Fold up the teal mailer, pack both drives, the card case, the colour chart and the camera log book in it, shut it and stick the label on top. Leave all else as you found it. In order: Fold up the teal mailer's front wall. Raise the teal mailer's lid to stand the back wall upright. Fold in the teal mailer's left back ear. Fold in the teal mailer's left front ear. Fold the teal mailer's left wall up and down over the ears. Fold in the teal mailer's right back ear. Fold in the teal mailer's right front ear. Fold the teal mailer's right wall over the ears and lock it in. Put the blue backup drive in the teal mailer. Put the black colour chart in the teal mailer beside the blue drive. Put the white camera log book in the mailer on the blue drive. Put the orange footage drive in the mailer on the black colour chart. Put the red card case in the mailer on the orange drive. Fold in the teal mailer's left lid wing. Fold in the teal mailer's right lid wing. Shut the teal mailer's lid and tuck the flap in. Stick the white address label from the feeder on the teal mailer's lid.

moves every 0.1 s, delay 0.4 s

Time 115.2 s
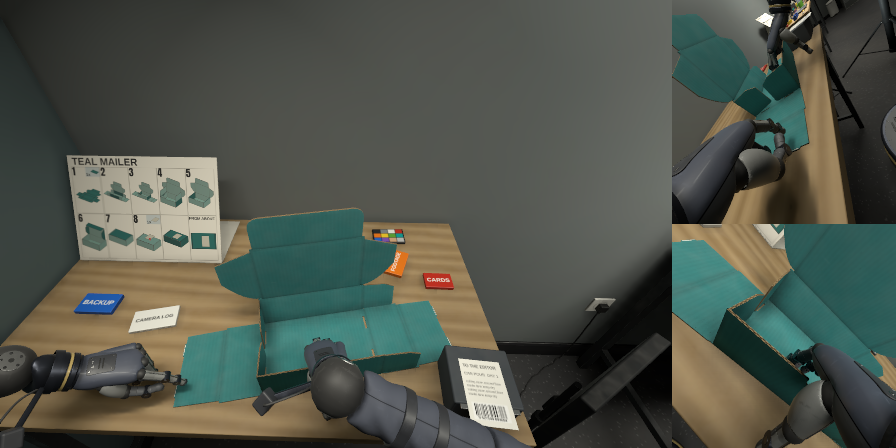C540 R490657314503600497474504597096t515487623i521606624m505606625r487607622l472604602e569627265 L404659309519598508409520463000t532422594i529390621m505460564r490462559l478463554e372599224

R501500501
hold
L500501500
hold
hold
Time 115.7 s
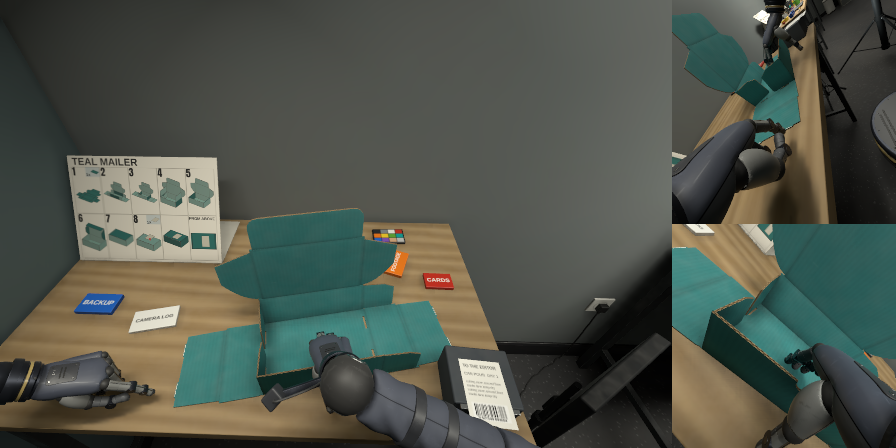C540 R491656316500600500474500597096t515487623i521606624m504606625r487607622l472604602e572627265 L392659305516598506409518463000t532422594i529390621m505460564r490462559l478463554e370595222

Lt505498500i500494497m500501505r500501501
Lt515491497i499485492m500496534r500503515l501503504
Lt520484491i499473482m499455561r497481552l497495532
Lt518480483i498474480m499396539r492427557l488460550
Lt507481481m499392502r492393522l485419530
Lt502488486i499492491r495412488l485420500
Lt498495494m500478483l489457485
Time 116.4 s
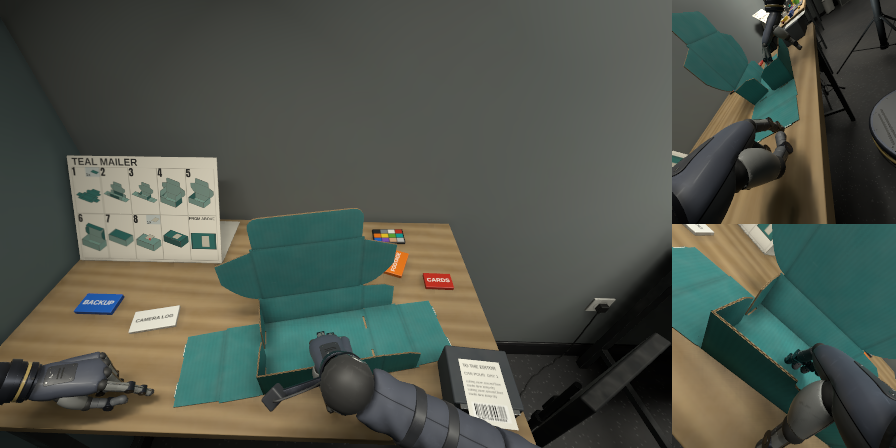C540 R491656316500600500474500597096t515487623i521606624m504606625r487607622l472604602e572627265 L391659305516599506409517463000t538419595i529384618m506462574r490464562l478463555e370595222

Lt500499499m500495494r500489490l498488490
Rt500510502i500496501m500496500r500496500l500497502 Lr500496496l499496495
Rm500495500r500495500 L500502500t500501501m500499499r500498498l499495495
R501500499t500509501i500495501r500495500l500497502 L499504500t500500501
Rt500505500i500494500m500495500r500495500l501496502 L499508500501501499500t500500499
